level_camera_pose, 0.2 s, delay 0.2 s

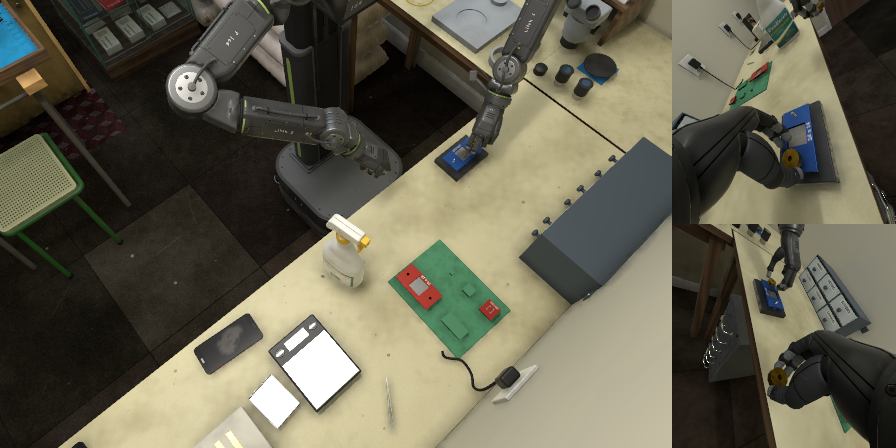R 90 995 622, 0 100 0, 100 0 -6, 18, tips 13 22 104, 20 54 105, 5 53 105, -9 36 47, -18 35 43. L 364 1031 730, 0 100 -1, 40 1 92, 36, tips 12 -15 104, 20 -63 106, 5 -64 106, -8 -34 55, -18 -32 50. Base. Camera 1903, 0 90 43, 100 0 0
R522749405500600500600500494018t500500500i500500500m500500500r500500500l500500500 L591758432500600499540501592036t500500500i500500500m500500500r500500500l500500500 B500500500

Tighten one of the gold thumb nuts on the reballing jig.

R522749406500600500600500494003t502512497i499493498m500496498l501499501 L591758433500600500462500593037
